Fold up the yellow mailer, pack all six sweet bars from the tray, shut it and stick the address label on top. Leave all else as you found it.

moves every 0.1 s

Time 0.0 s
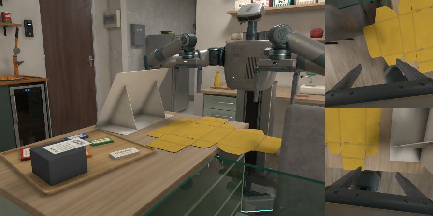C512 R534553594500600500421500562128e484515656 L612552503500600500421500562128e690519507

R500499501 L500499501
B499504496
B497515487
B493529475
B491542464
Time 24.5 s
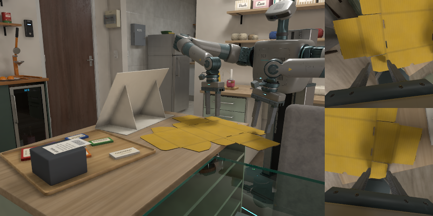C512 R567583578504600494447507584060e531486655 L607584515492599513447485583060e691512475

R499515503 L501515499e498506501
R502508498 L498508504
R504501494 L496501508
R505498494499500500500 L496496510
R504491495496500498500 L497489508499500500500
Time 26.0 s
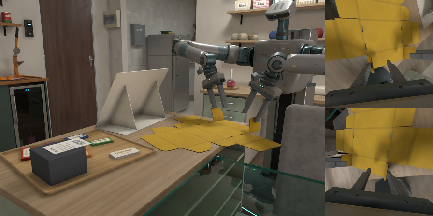C512 R575572565523591464452542577061e528492666 L598572529477590536452457576061e693513475

R515510478493500496500 L487511523506500504500
R512515482495500497500 L489515520505500503500
R510518486496500498500 L491518516
R507519490 L494518511502500502500
R505518494 L497518507
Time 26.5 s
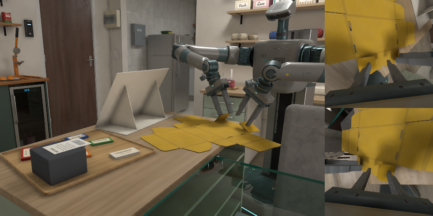C512 R580579557527587458454550573060e528499661 L593579536474587542454451573060e689519475

R502513498 L499512504
R500505501501500500500 L501505501499500500500
R497491507504500502500 L503492497497500498500
R493478513507500504500e503472497 L507479490493500495500
R487465524512500508500 L515465478488500492500
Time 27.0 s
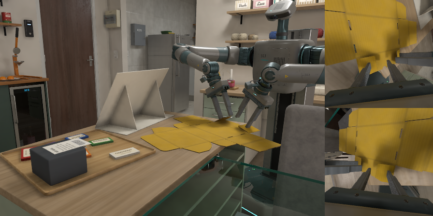C512 R580580557526588460453548574060e528498659 L593580536474588540453452574060e688518476

R479459532516500510500 L518458467483500490500
R463461527522500513500 L506462457479500487500
R448468514524500514500 L488469450477500485500e457458510
R438480498520500511500 L469481447481500488500
R435491488512500507500e507495474 L458491447488500492500
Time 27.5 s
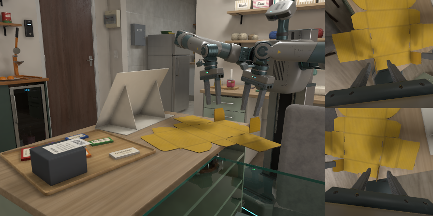C512 R562565565508599487447515584060e533479654 L593565517492599513447485584060e677501477

R435499483506500504500e503506480 L454498450493500496500
R435503481e501513481 L452502452
R436508480e501518479 L453508453
R437515480501500501500e502524477 L453515454
R444528481e503529472 L457528459498500501500
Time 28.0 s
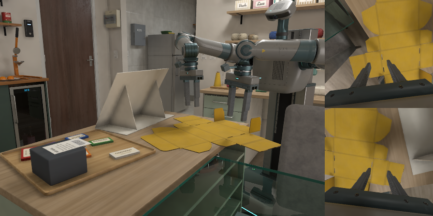C512 R537566557506600493447509584060e534484645 L575566498496600508447491584060e660501483

R453538483 L462537467
R470531489 L476531479
R485516495499500502500
hold
L501499500
